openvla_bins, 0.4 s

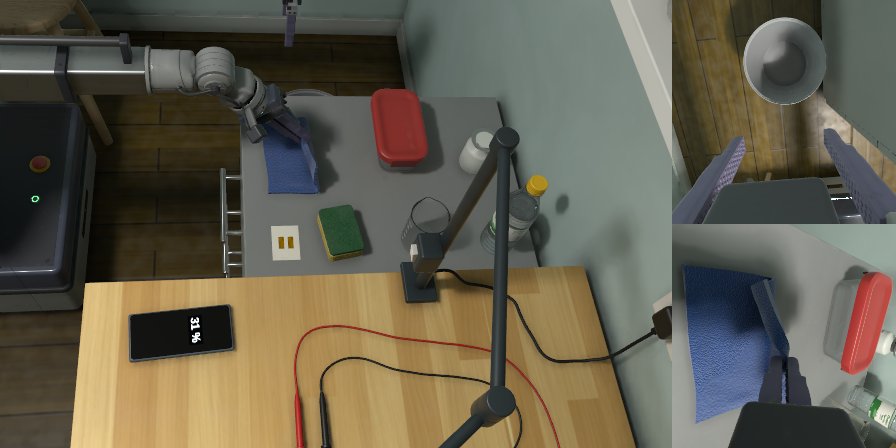R -65 -164 1243, 54 33 78, 83 -35 -43, 3. L -105 -432 1445, -12 47 87, 9 88 -46, 80. Camera 1687, 12 -47 -87

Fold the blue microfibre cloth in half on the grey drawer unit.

100 136 138 124 103 141 0 128 128 128 128 128 128 255
